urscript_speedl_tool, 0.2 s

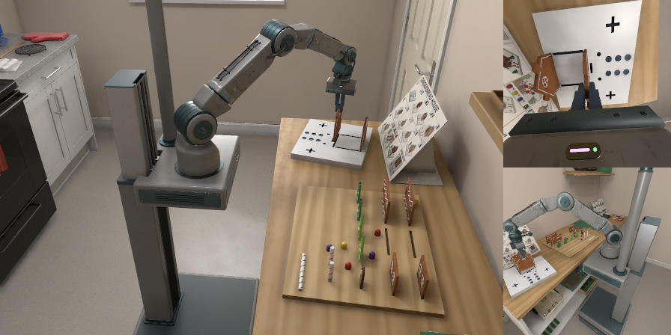R 340 810 1664, 0 100 0, -94 0 35, 6. Base. Camera 984, -1 55 84, 100 1 0

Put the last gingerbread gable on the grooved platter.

speedl(in_tool([-0.008, -0.001, 0.049, 0.00, 0.00, 0.00]), a=5)
rq_move(246)
set_base([0.000, 0.000, 0.00])
